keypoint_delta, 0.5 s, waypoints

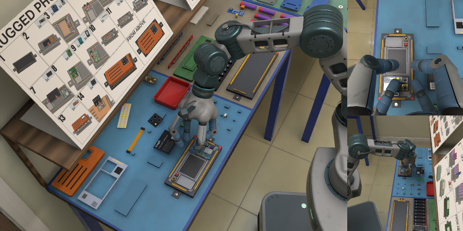R -27 983 611, -25 87 -43, -30 35 89, 40, tips 0 -29 157, 29 0 157, 0 30 158, -29 0 157. Base. Camera 1061, -6 81 58, 100 8 0

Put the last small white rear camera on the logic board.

R499495512518511517517498488t500509500i492500500m500490499r509500500 B500500500
